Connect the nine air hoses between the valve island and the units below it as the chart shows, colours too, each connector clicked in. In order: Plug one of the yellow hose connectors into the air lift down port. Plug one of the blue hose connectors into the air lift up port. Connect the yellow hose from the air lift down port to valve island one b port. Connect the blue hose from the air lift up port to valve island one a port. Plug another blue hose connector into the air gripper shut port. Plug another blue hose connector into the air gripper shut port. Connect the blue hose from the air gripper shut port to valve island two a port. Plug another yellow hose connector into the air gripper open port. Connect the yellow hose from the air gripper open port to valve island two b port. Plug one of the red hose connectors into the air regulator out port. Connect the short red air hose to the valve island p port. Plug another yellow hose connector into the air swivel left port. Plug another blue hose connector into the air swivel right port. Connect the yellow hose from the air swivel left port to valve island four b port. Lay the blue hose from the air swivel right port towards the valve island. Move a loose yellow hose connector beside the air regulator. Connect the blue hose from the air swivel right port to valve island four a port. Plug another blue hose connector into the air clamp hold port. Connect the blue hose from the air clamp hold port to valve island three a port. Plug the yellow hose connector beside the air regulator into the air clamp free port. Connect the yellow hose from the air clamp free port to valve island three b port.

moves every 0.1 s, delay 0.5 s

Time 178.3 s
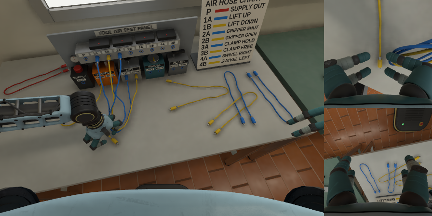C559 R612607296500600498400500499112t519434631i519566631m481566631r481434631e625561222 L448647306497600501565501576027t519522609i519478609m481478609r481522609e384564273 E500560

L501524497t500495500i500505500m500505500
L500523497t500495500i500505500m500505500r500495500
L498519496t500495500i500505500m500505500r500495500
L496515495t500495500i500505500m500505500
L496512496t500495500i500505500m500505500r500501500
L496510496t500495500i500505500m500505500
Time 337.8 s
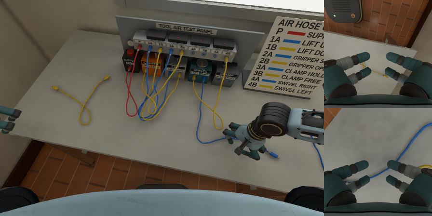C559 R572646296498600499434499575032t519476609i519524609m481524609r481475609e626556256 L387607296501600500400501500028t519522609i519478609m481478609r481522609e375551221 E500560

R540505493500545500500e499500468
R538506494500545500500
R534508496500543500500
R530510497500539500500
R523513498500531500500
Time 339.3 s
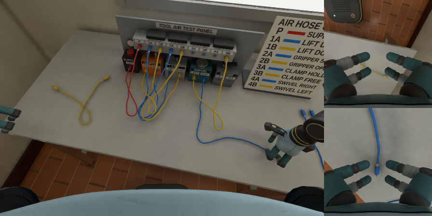C559 R602648293497600502555500584028t519478609i519522609m481522609r481478609e628552231 L387607297501600500400501500028t519522609i519478609m481478609r481522609e375551221 E500560

R496527500500505500500t500504500i500495500m500495500r500505500
R498521500t500504500i500495500m500495500r500505500
R499516499t500504500m500495500
R500510499t500504500i500495500m500495500r500505500
R501509499t500504501i500496501m500501501r500499501
R501509499t500504501i500496501
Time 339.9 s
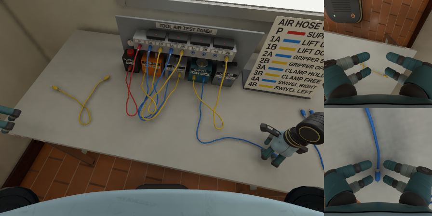C559 R601654293498600502559500581019t519482609i519517609m481517609r481483609e628553236 L387607297501600500400501500028t519522609i519478609m481478609r481522609e375551221 E500560

Rt500504501i500496501
Rt500503502i500497502m500502502
R502506499t500503502i500497502
R502503499t500503502i500497502
R502499500t500500501i500498500m500499501r500501501
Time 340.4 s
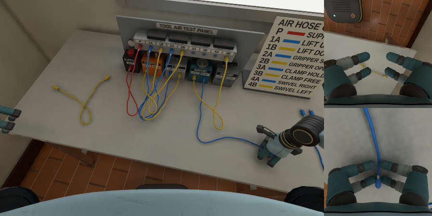C559 R601657294498600502560500580005t519489608i519510608m481513607r481487607e629554240 L387607297501600500400501500028t519522609i519478609m481478609r481522609e376551222 E500560

R502493500t500504497i500492495m500492496r500508496
R502486500t500508493i500487489m500486491r500514491
R501476499t500509492i500486488m500486490r500514490
R500470498
R500469499t500509493m500487490r500513490
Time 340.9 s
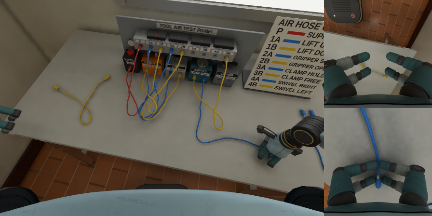C559 R601657294498600502560500580000t519493608i519508608m481514607r481486607e629554240 L387607297501600500400501500028t519522609i519478609m481478609r481522609e376551222 E500560

R500473499
R500482499
R501490500
hold
hold
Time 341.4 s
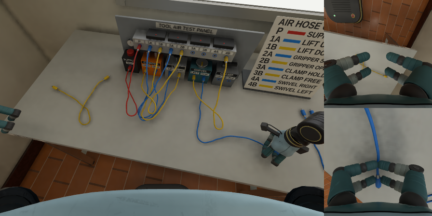C559 R601650293497600502560500580000t519493608i519506608m481512607r481488607e628553235 L387606297501600500400501500028t519522609i519478609m481478609r481522609e375551221 E500560

hold
hold
R494491507500493500500
R488483517500485500500
R480474530500474500500
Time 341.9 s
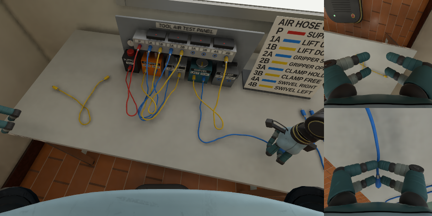C559 R601644293497600502560500580000t519493608i519506608m481512607r481488607e628552231 L387607297501600500400501500028t519522609i519478609m481478609r481522609e375551221 E500560

R473470539500466499500
R468468546500460499500
R465466549500457499500
R462465551500456499500
R460464552500456499500
R459463553500456500500e484492563
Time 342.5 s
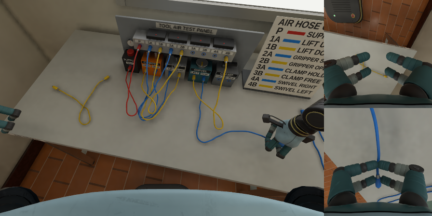C559 R597640299497600501547500588000t519493608i519506608m481512607r481488607e628552234 L387607297501600500400501500028t519522609i519478609m481478609r481522609e375551221 E500560

R458463553501456500500e478489562
R457463553501456500500e474486559
R456464553501456499500
R455465553501456499500
R455467553501456499500
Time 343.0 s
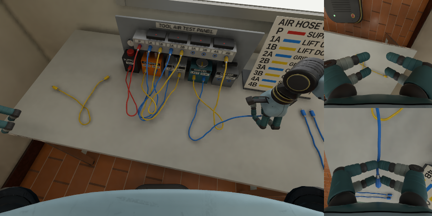C559 R583627318499600500492500600000t519493608i519506608m481512607r481488607e627552254 L387607297501600500400501500028t519522609i519478609m481478609r481522609e375551221 E500560

R455472550501456500500
R456478545502457500500
R460491537502459500500
R466505530502462500500e466500527
R476519521502470500500i500487489
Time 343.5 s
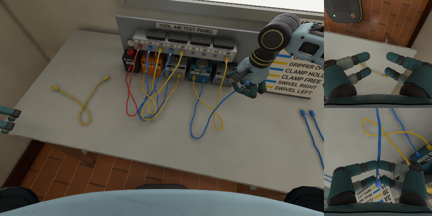C559 R567613338500600499438501579000t519493608i519506608m481512607r481488607e617548277 L387607296501600500400501500028t519522609i519478609m481478609r481522609e375551221 E500560

R485527515502478500500
R494524511502487500500
R500516510
R503507509
R503503507
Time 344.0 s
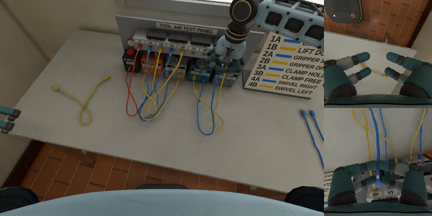C559 R551608353500600500406500535000t519493608i519506607m481512607r481488607e602545293 L387606296501600500400501500028t519522609i519478609m481478609r481522609e376551220 E500560

R503500505
R502500502
hold
hold
hold
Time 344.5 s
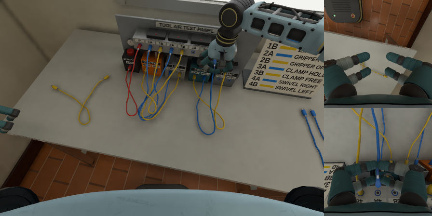C559 R549614358500600501402500520000t519493608i519506607m481512607r481488607e596548297 L387606296501600500400501500028t519522609i519478609m481478609r481522609e375551220 E500560

hold
hold
R502500499
hold
hold
hold
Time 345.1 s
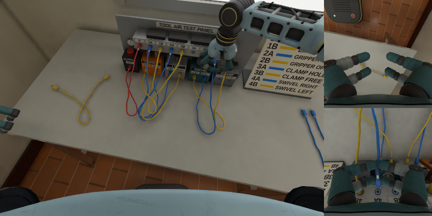C559 R549614359500600501402500520000t519493608i519506607m481512607r481488607e595548297 L387606296501600500400501500028t519522609i519478609m481478609r481522609e375551220 E500560

hold
R503499502
R504498505
R504498509
R503498510
R503499512
R503499513
R503499513
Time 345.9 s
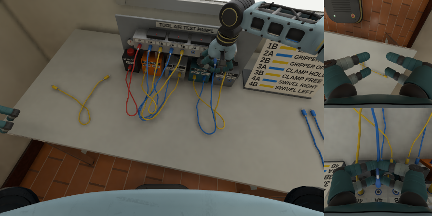C559 R550615359500600501402500520000t519493608i519506608m481512607r481488607e595548297 L387606296501600500400501500028t519522609i519478609m481478609r481522609e376551220 E500560

R504499512
R504501511
hold
R504501507
R504498505
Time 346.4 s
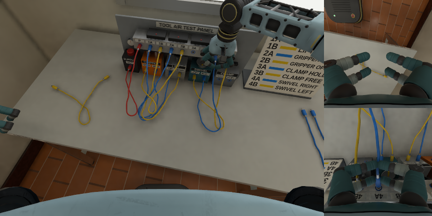C559 R551614363500600501402500520000t519493608i519506608m481512607r481488607e593549299 L387606296501600500400501500028t519522609i519478609m481478609r481522609e376551220 E500560

R503499503
R502500500
R502500498
R502499497
R502499497
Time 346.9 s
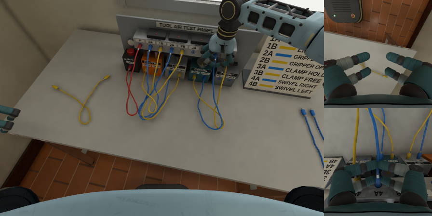C559 R551614367500600502402500520000t519493608i519506608m481512607r481488607e591549301 L387606297501600500400501500028t519522609i519478609m481478609r481522609e376551222 E500560

R502499497
hold
hold
hold
Rr500513490
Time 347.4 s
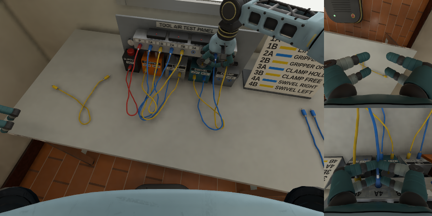C559 R551614366500600502402500520000t519493608i519506607m481512607r481488607e592549300 L387606297501600500400501500028t519522609i519478609m481478609r481522609e376551221 E500560

R501499497
hold
hold
hold
R501498497t500507494i500489491m500489492r500511492
R501495496t500498498i500499497m500497497r500503497
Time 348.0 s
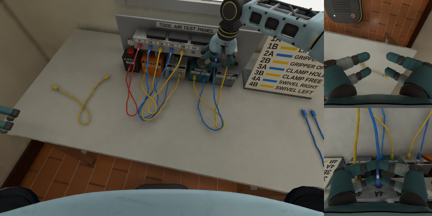C559 R551614365500600501402500520000t519493608i519506607m481512607r481489607e592549299 L387606296501600500400501500028t519522609i519478609m481478609r481522609e376551220 E500560

R503486494t500489501i500511501m500507501r500493501
R508477490500499500500t500487501i500516501m500510501r500490501
R523474486500497500500t500486502i500516502m500511502r500489502e519487489
R539478484499495500500t500492501i500509501m500507501r500493501e528488481
R557492481499494501500t500497501m500503501
R569505477498494501500
R574515474
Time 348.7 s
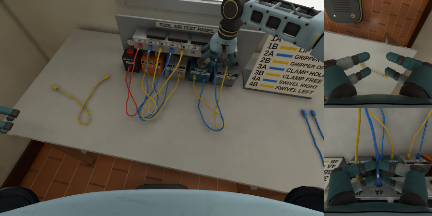C559 R551612364500600501402500520006t519488608i519510607m481514607r481487607e593548299 L387606296501600500400501500028t519522609i519478609m481478609r481522609e376551220 E500560

R575521472499496500500
R576525471t500500499
R576528471499498499500e531508462
R576530471e525507464
R576531470498499499500e521506465
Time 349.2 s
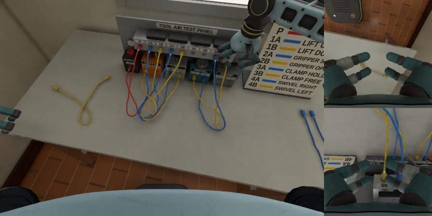C559 R568608358500600501401499514028t519478610i519522609m481523609r481478609e604546291 L387607296501600500400501500028t519522609i519478609m481478609r481522609e376551220 E500560

R576532470499499500500
R575532470499499500500
R575531470
R575531470499499499500
R575530471
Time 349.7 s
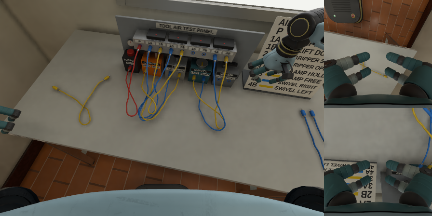C559 R597618348500600500401500511028t519478609i519522609m481523609r481478609e617550276 L387607296501600500400501500028t519522609i519478609m481478609r481522609e375551221 E500560

R574530472499499499500
R571531474
R566532475
R552532480500499499500
R537530485
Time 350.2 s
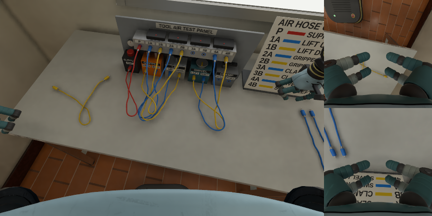C559 R626631337499600498400499509028t519478609i519522609m481523609r481478609e623553265 L387607296501600500400501500028t519522609i519478609m481478609r481522609e375551221 E500560

R521522491
hold
R503505498
hold
hold
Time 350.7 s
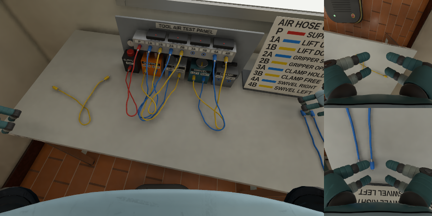C559 R650643328498600497400499508028t519478609i519522609m481523609r481478609e623558264 L387607296501600500400501500028t519522609i519478609m481478609r481522609e375551221 E500560

hold
hold
hold
R498499500
hold
hold
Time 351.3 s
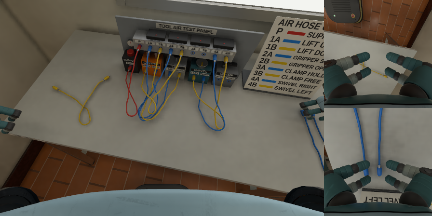C559 R654648326500600497400500508028t519478609i519522609m481523609r481478609e621561266 L387607296501600500400501500028t519522609i519478609m481478609r481522609e375551221 E500560

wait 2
R497510500500499500500t500505500i500495500m500495499r500505500
R495521501m500495499e493508512
R495528501m500495500
R497527501t500505500i500495500m500495500r500505500
R499522501t500505500i500495500m500495500r500505500
R499517500i500495500m500495500r500505500
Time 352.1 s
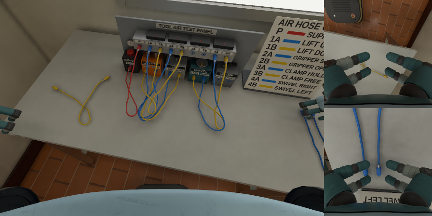C559 R654648327500600497400500508028t519478609i519522609m481523609r481478609e622560266 L387607296501600500400501500028t519522609i519478609m481478609r481522609e375551221 E500560

R499511500t500505500i500495500m500495500r500505500
R499509499t500504501i500496501m500501501r500499501
Rt500504501i500496501
Rt500504501i500496501
Rt500504501i500496501
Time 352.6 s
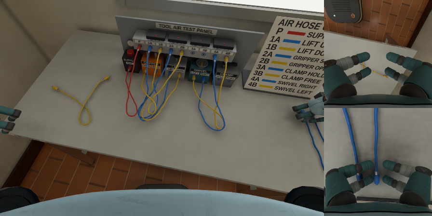C559 R653656327499600497400499507014t519485609i519515609m481516609r481484609e618565271 L387607296501600500400501500028t519522609i519478609m481478609r481522609e375551221 E500560

R500507499t500502501
R500504499t500501500i500498499m500498500r500502500
R500500499t500504497i500492495m500492496r500508496
R501493499t500508494i500487490m500486491r500514491
R501485499t500508493i500486489m500486490r500514490
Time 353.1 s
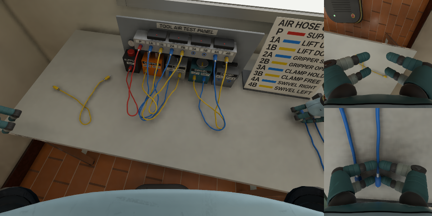C559 R653657328500600497400500507001t519492608i519509608m481513607r481486607e618566273 L387607297501600500400501500028t519522609i519478609m481478609r481522609e376551222 E500560

R501475499t500509493
R500468498m500487491
R500468498
R500472498
R500481499
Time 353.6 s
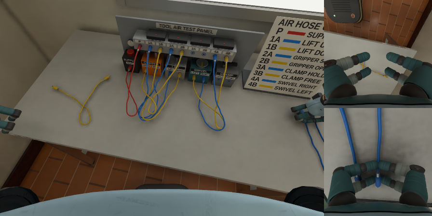C559 R652657328500600497400500507000t519493608i519507608m481512607r481488607e618565272 L387607296501600500400501500028t519522609i519478609m481478609r481522609e375551221 E500560

hold
R500495499
hold
hold
hold
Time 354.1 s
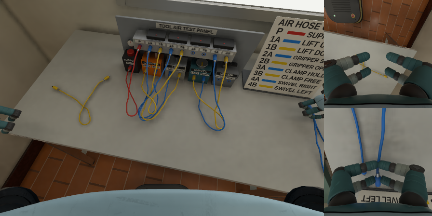C559 R653646327500600497400500507000t519493608i519507607m481511607r481488607e622560267 L387607296501600500400501500028t519522609i519478609m481478609r481522609e375551221 E500560

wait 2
R484499492
R466497484500501500500
R447495475500502500500
R434493468501503500500
R426492464501503501500
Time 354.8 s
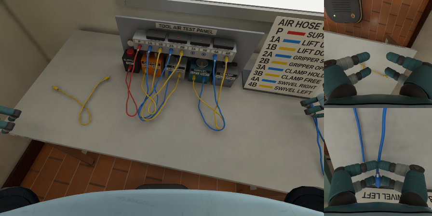C559 R653645327500600497400500507000t519493608i519507607m481511607r481488607e622559266 L387607296501600500400501500028t519522609i519478609m481478609r481522609e375551221 E500560

R422491462501503501500
R421491462500503501500
R421491464500503501500
R423492468500504502500
R426492474501504504500
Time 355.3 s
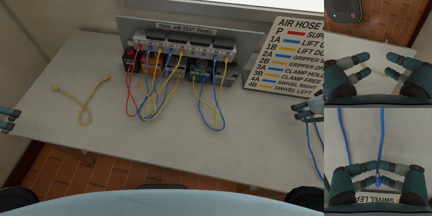C559 R638644321501600497400501509000t519493608i519507607m481511607r481488607e626555256 L387607296501600500400501500028t519522609i519478609m481478609r481522609e375551221 E500560

R435493489501503507500
R445494508502503511500
R458493536503502515500
R468491559504502518500e494507544
R476489576505502519500e490506553
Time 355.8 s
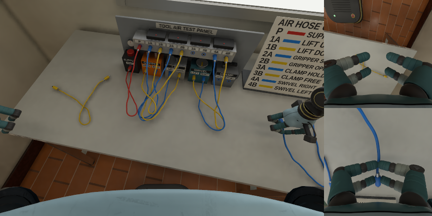C559 R609640308501600499401501513000t519494608i519507607m481511607r481488607e628552243 L387607297501600500400501500028t519522609i519478609m481478609r481522609e375551221 E500560

R480488583505502518500e485505557
R480490581505502516500e481504557
R476494575505502514500
R464505562504501511500
R452515551504501507500
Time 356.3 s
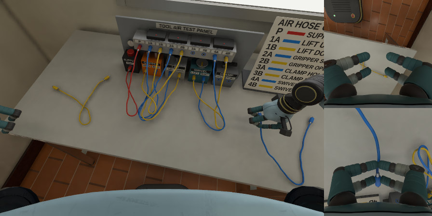C559 R590638317485599502402485516000t519493608i519507607m481511607r481488607e628554249 L387607297501600500400501500028t519522609i519478609m481478609r481522609e375551221 E500560

R444523538
R444525529
R455525520
R468524513
R483518509
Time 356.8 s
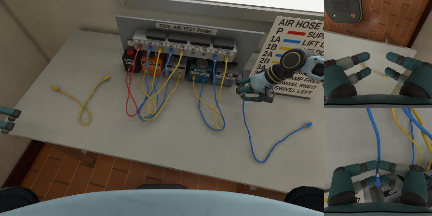C559 R580636345466594506408466517000t519493608i519507607m481511607r481488607e620556271 L387607296501600500400501500028t519522609i519478609m481478609r481522609e375551221 E500560

R494510509
R500504508
R501501507
hold
hold
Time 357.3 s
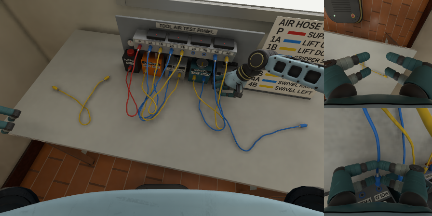C559 R562645355465593508408464517000t519493608i519507607m481511607r481488607e609562285 L387607296501600500400501500028t519522609i519478609m481478609r481522609e376551220 E500560

hold
hold
hold
hold
R501500499
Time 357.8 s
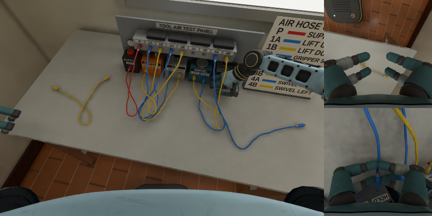C559 R561647358465593508408464517000t519493608i519507607m481511607r481488607e606564287 L387607296501600500400501500028t519522609i519478609m481478609r481522609e375551220 E500560

R502500499
hold
Rr500514491
R501499499
hold
Rm500487490r500514490
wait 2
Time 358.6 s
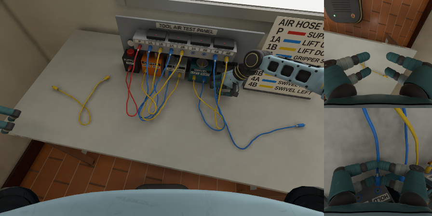C559 R562647358465593508408464517000t519493608i519507607m481511607r481488607e606564287 L387607296501600500400501500028t519522609i519478609m481478609r481522609e375551220 E500560

hold
hold
hold
hold
R500496493i500487490e504494498
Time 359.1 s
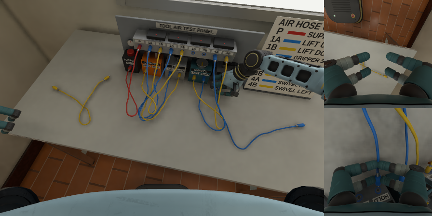C559 R562647358465593508408464517000t519493608i519507607m481511607r481488608e606564287 L387607296501600500400501500028t519522609i519478609m481478609r481522609e375551220 E500560

R502492487
R513484482
R526477480
R540474478
R547475476499500499500
R543482475498500497500
R533491474497500493500
R518504472496499488500
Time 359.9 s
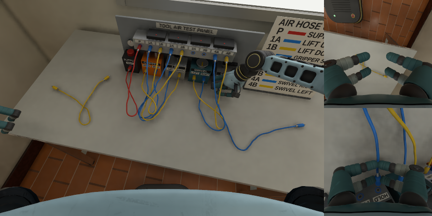C559 R562645355465593509408464517000t519493608i519507607m481511607r481488608e609562285 L387607296501600500400501500028t519522609i519478609m481478609r481522609e375551220 E500560

R505514471494499483500
R498520473494500480500e496497507
R495524477494500479500e491498515
R497528483495500482500
R499532490496500485500
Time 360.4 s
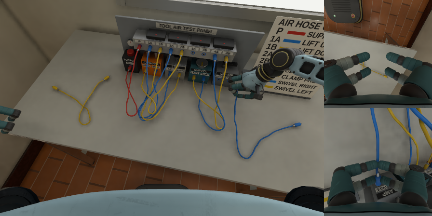C559 R577637347467594508407466517000t519493608i519507607m481511607r481488608e618558275 L387607296501600500400501500028t519522609i519478609m481478609r481522609e375551221 E500560

R500533494497500490500t500508494i500489492m500489492r500511492
R500531497498500494500t500506496i500492495m500492495r500508495
R500521498t500504497i500495497m500495497r500505497
Rt500503498i500497499m500497499r500502499
hold
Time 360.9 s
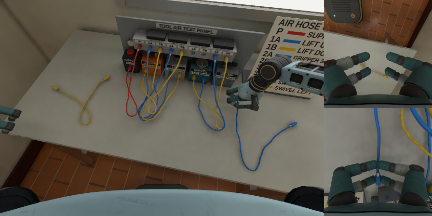C559 R578645338490600501402490519000t519493608i519507607m481511607r481489608e617557276 L387607296501600500400501500028t519522609i519478609m481478609r481522609e375551221 E500560

Rr500503498
hold
hold
Rt500501498i500498499m500498498r500503498
Rt500495499i500505500m500503499r500498499
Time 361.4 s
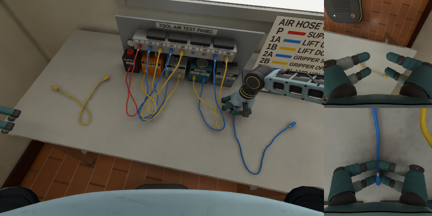C559 R579655336499600498402500519000t519493609i519507608m481512608r481488608e613560281 L387607296501600500400501500028t519522609i519478609m481478609r481522609e375551220 E500560

R501498499t500489500i500512501m500508500r500492500
R501495499t500486500i500514501m500509500r500491500
R501491500m500508501r500492501
R501487500
R500484500t500498500i500503500m500502500
R500482499
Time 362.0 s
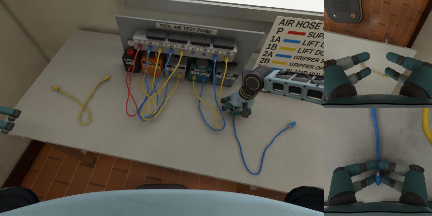C559 R579656336499600498402500519000t519492609i519508608m481513609r481487609e613560281 L387607296501600500400501500028t519522609i519478609m481478609r481522609e375551221 E500560

R500482499
R500485499
R500490499
hold
hold
